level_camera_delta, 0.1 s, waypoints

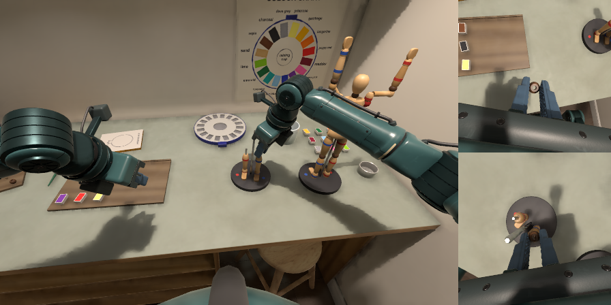R 94 389 450, -21 96 20, 68 0 74, 17. L -198 330 291, 13 87 48, 97 0 -25, 17. Base. Head 0 41. Camera 503, 0 66 75, 100 0 0

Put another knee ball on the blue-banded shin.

R500508501500500500483 L501500501500500500483 B500500500 E503500
